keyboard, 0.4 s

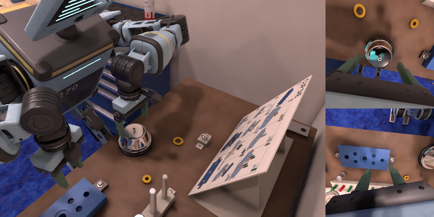R -228 496 324, 0 100 0, 32 0 95, 50. L -95 537 540, 0 100 -1, -59 0 -81, 102. Base. Camera 638, 0 66 75, 100 0 0

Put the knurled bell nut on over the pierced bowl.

L> d38 r28 w28 e3 x10
